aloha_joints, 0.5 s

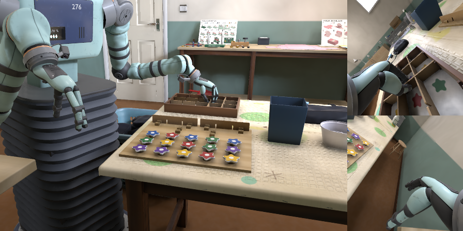R joints 24 15 -6 140 69 -151 83, 419 -197 171, 0 0 -100, 100 0 0, 81, tips 13 -10 103, 18 89 104, 3 89 105. L joints -19 19 30 122 40 -66 33, 323 502 31, 17 6 -98, -85 -50 -18, 2, tips 11 -32 104, 16 -46 106, 3 -48 106. Torso joints 192. Base. Camera 936 -476 364, -61 73 -32, 77 64 0
[-0.324, 0.331, 0.522, 2.129, 0.705, -1.151, 0.571, 0.03, 0.011, -0.032, 0.104, 0.016, -0.046, 0.106, 0.003, -0.048, 0.106, 0.411, 0.255, -0.113, 2.446, 1.211, -2.633, 1.449, 1.00, 0.013, -0.010, 0.103, 0.018, 0.089, 0.104, 0.003, 0.089, 0.105, 0.192, 0.000, 0.000, 0.000]

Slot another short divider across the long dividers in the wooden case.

[-0.324, 0.331, 0.522, 2.129, 0.704, -1.150, 0.571, 0.15, 0.012, -0.027, 0.104, 0.017, -0.052, 0.105, 0.003, -0.052, 0.106, 0.411, 0.255, -0.113, 2.446, 1.211, -2.633, 1.449, 1.00, 0.013, -0.010, 0.103, 0.018, 0.089, 0.104, 0.003, 0.089, 0.105, 0.192, 0.000, 0.000, 0.000]
